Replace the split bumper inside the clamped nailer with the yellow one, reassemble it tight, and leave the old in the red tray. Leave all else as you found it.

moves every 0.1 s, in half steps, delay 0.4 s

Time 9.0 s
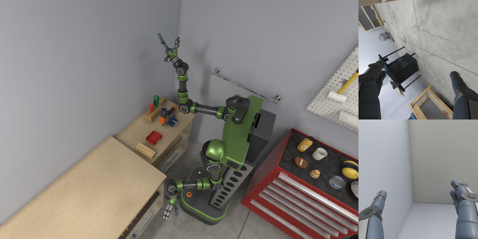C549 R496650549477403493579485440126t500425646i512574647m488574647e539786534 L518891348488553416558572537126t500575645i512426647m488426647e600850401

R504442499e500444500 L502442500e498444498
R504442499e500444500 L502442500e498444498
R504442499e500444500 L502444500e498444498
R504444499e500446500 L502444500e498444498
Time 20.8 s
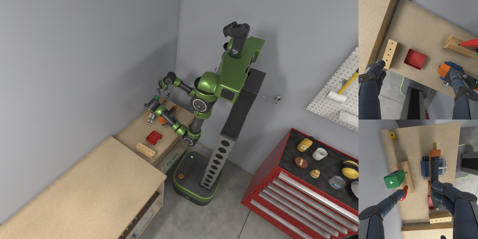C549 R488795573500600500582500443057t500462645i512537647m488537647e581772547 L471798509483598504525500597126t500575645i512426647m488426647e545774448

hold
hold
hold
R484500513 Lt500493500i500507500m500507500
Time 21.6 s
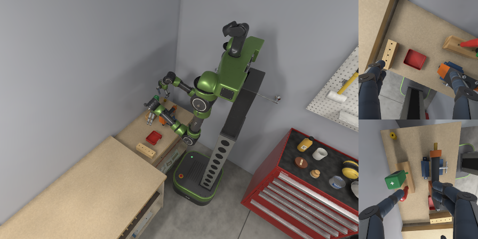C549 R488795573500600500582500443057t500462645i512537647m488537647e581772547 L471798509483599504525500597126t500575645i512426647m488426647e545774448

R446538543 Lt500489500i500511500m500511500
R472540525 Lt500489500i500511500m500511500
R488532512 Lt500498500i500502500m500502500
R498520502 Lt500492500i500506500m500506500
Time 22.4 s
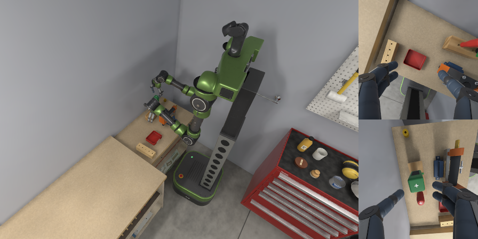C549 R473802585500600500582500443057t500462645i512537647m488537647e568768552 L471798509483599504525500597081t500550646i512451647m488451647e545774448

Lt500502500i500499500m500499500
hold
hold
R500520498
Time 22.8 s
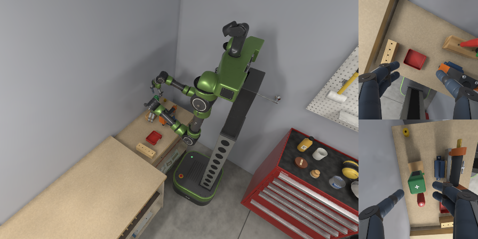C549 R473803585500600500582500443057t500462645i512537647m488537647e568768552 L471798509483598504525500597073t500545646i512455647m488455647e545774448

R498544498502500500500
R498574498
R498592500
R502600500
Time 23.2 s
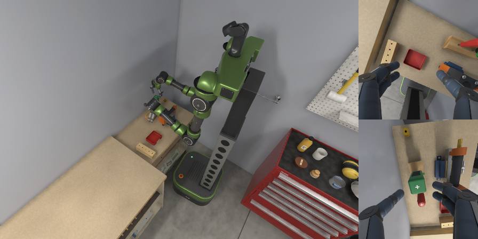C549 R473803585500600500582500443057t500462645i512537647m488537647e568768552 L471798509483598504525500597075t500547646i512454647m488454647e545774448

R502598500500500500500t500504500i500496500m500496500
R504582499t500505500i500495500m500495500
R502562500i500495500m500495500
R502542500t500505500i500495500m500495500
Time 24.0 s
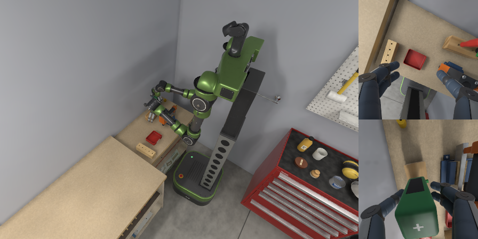C549 R472828585501600500582500443048t500467645i512532647m488532647e570768551 L471798509483598504525500597076t500547646i512454647m488454647e545774448

Ri500495500
Rt500505499i500497499m500496499
R502502500t500518495i500491497m500488497
Rt500527491i500484495m500481495
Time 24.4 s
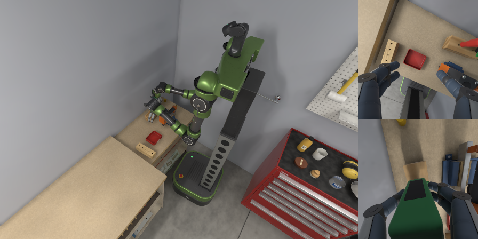C549 R472830585500600500582500443040t500471645i512527647m488528647e570768551 L471798509483598504525500597076t500547646i512454647m488454647e545774448

Rt500527490i500481494m500479494
Ri500480493m500478493
hold
hold
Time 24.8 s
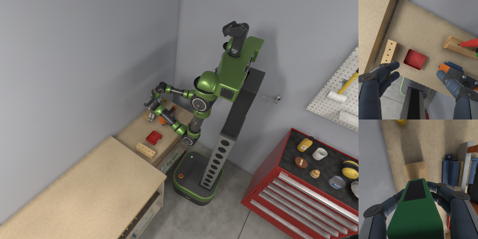C549 R472830585500600500582500443038t500472645i512525646m488527646e570768551 L471798509483598504525500597076t500547646i512454647m488454647e545774448

R502486500
R502470500
R502446500
R502424498
R502404498
R501394496
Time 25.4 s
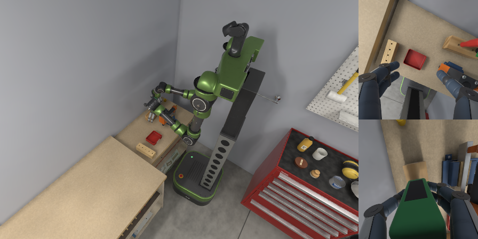C549 R472831585501600500582500443036t500473644i512525646m488527646e570768551 L471798509483598504525500597076t500547646i512454647m488454647e545774448

R503382491
R505376483500498500500
R512376462
R519382440500496498500
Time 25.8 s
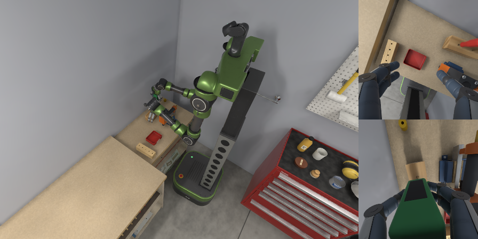C549 R472821585500600500582500443036t500473644i512525646m488527646e570768551 L471798509483599504525500597076t500547646i512454647m488454647e545774448

R526392419500494498500
R530400406
R531406400498494498500
R530410398498494498500
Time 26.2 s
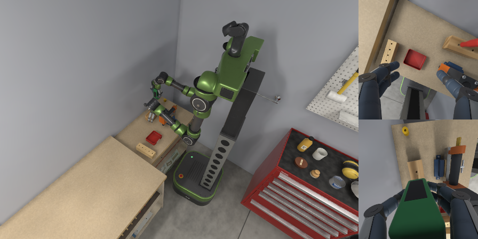C549 R473801582500600501582500443036t500473644i512525646m488527646e569768551 L471798509483599504525500597076t500547646i512454647m488454647e545774448

R530410398498494498500
R530410398500494498500
R530410398500494498500
R531418402500494498500
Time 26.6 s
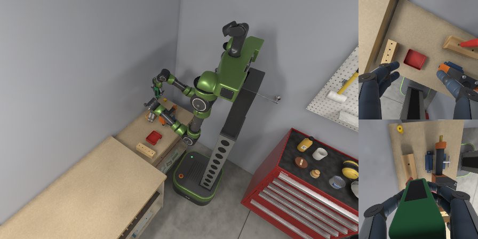C549 R477785568501600500584500446036t500473644i512525646m488527646e568768547 L471798509483599504525500597076t500547646i512454647m488454647e545774448

R525448417
R521482438498496498500
R514506463
R509516482
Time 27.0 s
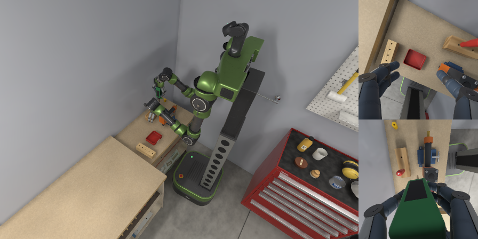C549 R481772552501600500586499449036t500473644i512525646m488527646e566767543 L471798509483599504525500597076t500547646i512454647m488454647e545774448

R505514493
hold
R502502500
hold
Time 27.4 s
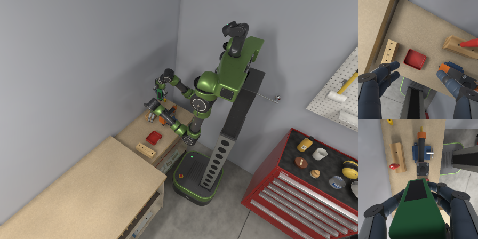C549 R484768542502600500587498450036t500473644i512525646m488527646e565767539 L471798509483599504525500597076t500547646i512454647m488454647e545774448

hold
R500506500
R500512500500502500500
R500518500
R500518500
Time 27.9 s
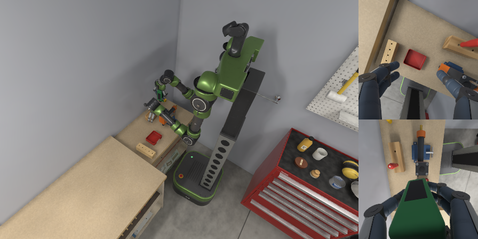C549 R484770542502600499587498450036t500473644i512525646m488527646e567767539 L471798509483599504525500597076t500547646i512454647m488454647e545774448

R502520500500500500500
R502522500
R504522501
R502522502
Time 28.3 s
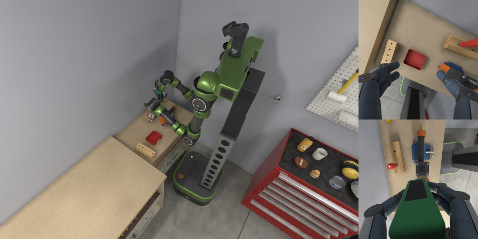C549 R484772542502600499586498450036t500473644i512525646m488527646e567768539 L471798509483599504525500597076t500547646i512454647m488454647e545774448

hold
hold
hold
hold
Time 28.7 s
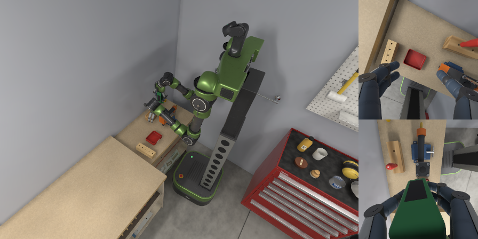C549 R484775542502600499586498450036t500473644i512525646m488527646e569768539 L471798509483599504525500597076t500547646i512454647m488454647e545774448

hold
hold
hold
R506512499
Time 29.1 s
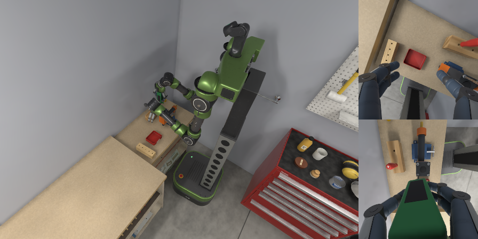C549 R484775542502600499586498450036t500474644i512526646m488527646e569768539 L471798509483598504525500597076t500547646i512454647m488454647e545774448

hold
hold
R504512501
hold
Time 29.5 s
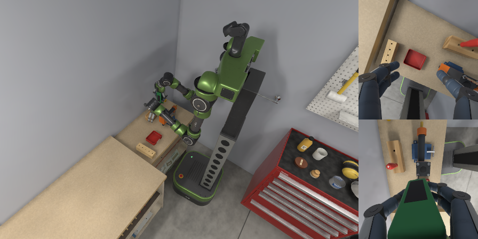C549 R484776542502600499586498450036t500474644i512525646m488527646e569768539 L471798509483598504525500597076t500547646i512454647m488454647e545774448

R504512501
hold
hold
hold
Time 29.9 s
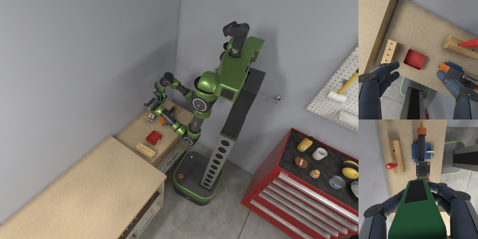C549 R484775542502600499586498450036t500474644i512525646m488527646e569768539 L471798509483598504525500597076t500547646i512454647m488454647e545774448

hold
R504512501
hold
hold
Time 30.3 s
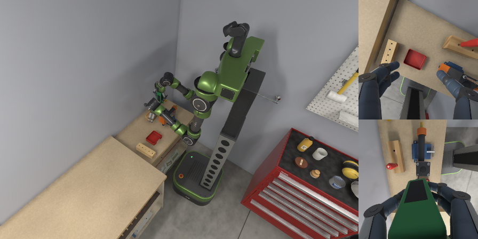C549 R484775542502600499586498450036t500474644i512525646m488527646e569768539 L471798509483598504525500597076t500547646i512454647m488454647e545774448

hold
hold
R504514499
hold
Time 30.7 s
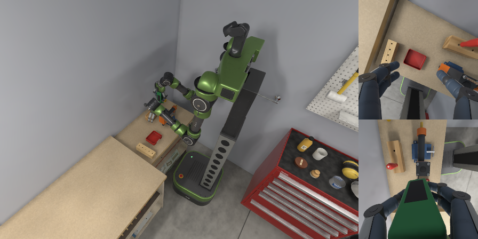C549 R484775542502600499586498450036t500474644i512525646m488527646e569768539 L471798509483598504525500597076t500547646i512454647m488454647e545774448

hold
R504514501
hold
hold
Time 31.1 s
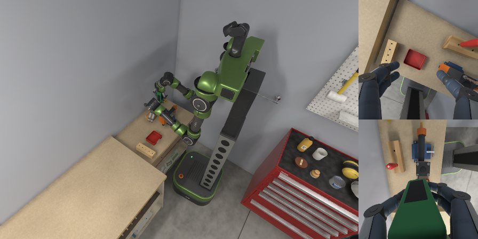C549 R484775542502600499586498450036t500474644i512525646m488527646e569768539 L471798509483598504525500597076t500547646i512454647m488454647e545774448

hold
hold
hold
hold
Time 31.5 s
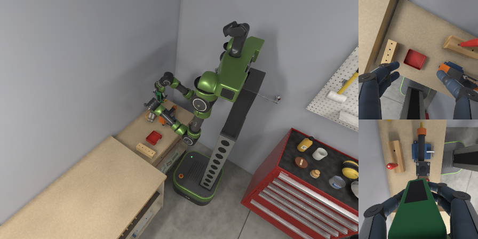C549 R484774542502600499586498450036t500474644i512525646m488527646e568768539 L471798509483598504525500597076t500547646i512454647m488454647e545774448

hold
hold
hold
hold
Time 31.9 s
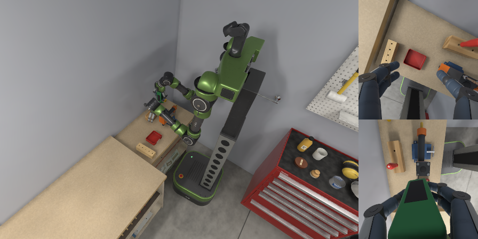C549 R484774542502600499586498450036t500474644i512525646m488527646e568768539 L471798509483598504525500597076t500547646i512454647m488454647e545774448

hold
hold
hold
hold
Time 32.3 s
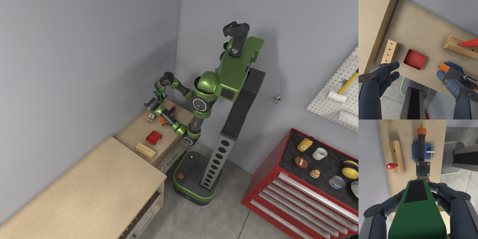C549 R484774542502600499586498450036t500474644i512525646m488527646e568768539 L471798509483598504525500597076t500547646i512454647m488454647e545774448

R504514499
R504504499
R504492499
R504482501
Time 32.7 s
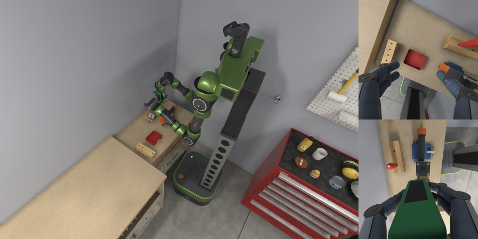C549 R484774542502600499586498450036t500474644i512525646m488527646e568768539 L471798509483598504525500597076t500547646i512454647m488454647e544774449

R504476499
R513472494
R524474484
R540482473
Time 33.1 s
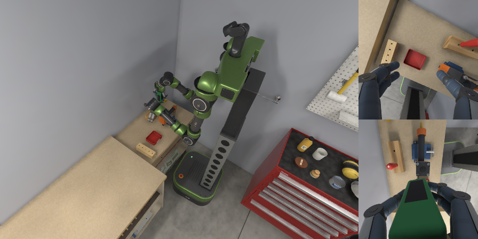C549 R484774542502600499586498450036t500473644i512525646m488527646e568768539 L471798509483598504525500597076t500547646i512454647m488454647e545774448

R551492466
R550502468
R537506476
R522506486
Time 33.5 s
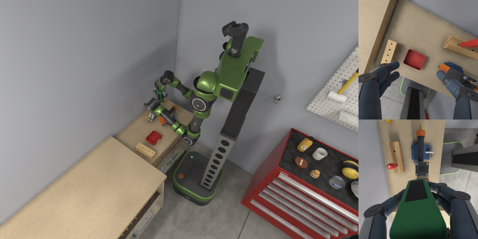C549 R485771541502600499586498450036t500474644i512526646m488527646e567768539 L471798509483599504525500597076t500547646i512454647m488454647e545774448

hold
R506500497
hold
hold
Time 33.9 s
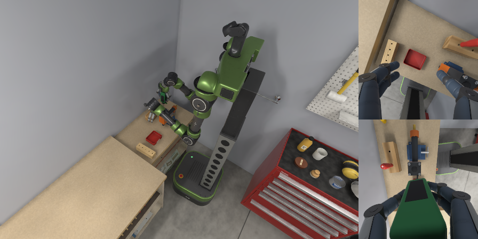C549 R492771536502600499587498450036t500474644i512526646m488527646e572769538 L471798509483598504525500597076t500547646i512454647m488454647e545774448

hold
hold
R504506501498500500500
R502514502
R502522502
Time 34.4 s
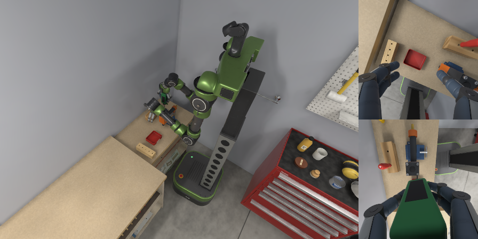C549 R493772535502600499586498450036t500474644i512526646m488527646e573770538 L471798509483598504525500597076t500547646i512454647m488454647e545774448

R502524500
R504524499
R504522499
hold
hold
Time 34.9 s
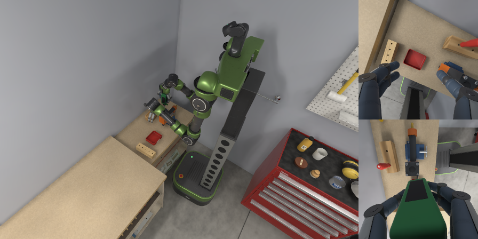C549 R493774536502600498586497450036t500474644i512526646m488527646e575770538 L471798509483599504525500597076t500547646i512454647m488454647e545774448

hold
hold
hold
hold
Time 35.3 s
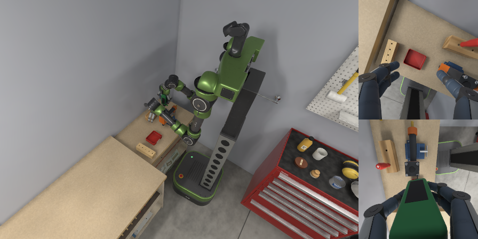C549 R493776535501600498586498450036t500474644i512526646m488527646e576771538 L471798509483598504525500597076t500547646i512454647m488454647e545774448

hold
hold
R504514501
hold
